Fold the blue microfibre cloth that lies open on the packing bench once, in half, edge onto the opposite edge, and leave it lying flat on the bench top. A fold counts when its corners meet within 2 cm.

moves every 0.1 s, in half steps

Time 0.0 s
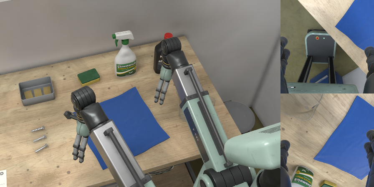C551 R537811511500600500455500411126t500425646i512574647m488574647e546758488 L465790432500600500545500589126t500575645i512426647m488426647e478739413

R498498499t500501500i500499500m500499500 L498498499t500499500i500501500m500501500
R499500496500502500500t500504501i500497501m500497501 L500500500500506500500t500496501i500503501m500503501
R500504489500506500500t500513504i500490503m500490503 L504504501500516500500t500487504i500510503m500510503
R498512480498510499500t500504500i500496500m500496500 L509510503500530500500t500496500i500505500m500505500
R499520472496514499500t500503499i500497499m500497499 L514518507500546500500t500497499i500504499m500504499
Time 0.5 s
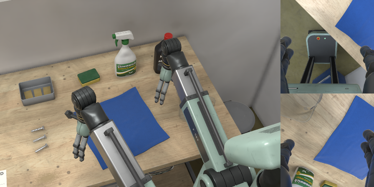C551 R537812509500600500453500412116t500434648i512567649m488567649e546759487 L466791432500600500551500586116t500567648i512433648m488433648e479740413

R498530463494518500500t500505497i500493498m500493498 L517532512500564500500t500494497i500507498m500507498
R499538455492522499500t500508499i500491499m500491499 L519546517500580500500t500492499i500509499m500509499
R498546451492526499500t500509499i500490499m500490499 L520560522500594500500t500491499i500511499m500511499
R497552448490528499500t500508500i500489500m500489500 L521570524500600500500t500493500i500511500m500511500
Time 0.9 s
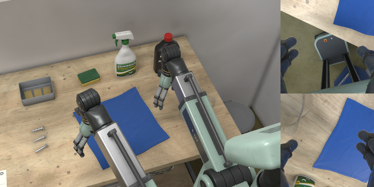C551 R537818503500600496443497418101t500440646i512558647m488558647e546764483 L469797435500600500580500560100t500560646i512442647m488442647e482746415

R497554448488528498500t500506500i500489500m500489500 L520578526500604500500t500494500i500512500m500512500
R497556448486526497500t500505500i500488500m500488500 L519586526500604500500t500494500i500513500m500513500
R499556449486526497500t500506500i500489500m500489500 L517592525501606498500t500493500i500512500m500512500
R499556449486526497500t500507500i500488500m500488500 L515596524501606498500t500492500i500512500m500512500
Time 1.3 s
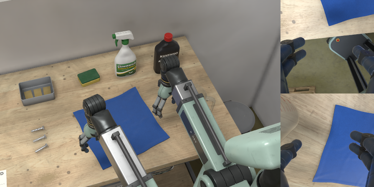C551 R537827495500599489431493428080t500447646i512545647m488545647e546771479 L472810439500600500600500507078t500552646i512457646m488457646e484757419

R499556449484526497500t500508500i500488500m500488500 L515600522501606498500t500492500i500512500m500512500
R501556449485526495500t500509500i500488500m500488500 L514604522500604500500t500491500i500512500m500512500
R500556451485526495500t500509500i500488500m500488500 L513604517502602501500t500491500i500512500m500512500
R501552456485524495500t500509500i500488500m500488500 L510602514502596501500t500490500i500512500m500512500
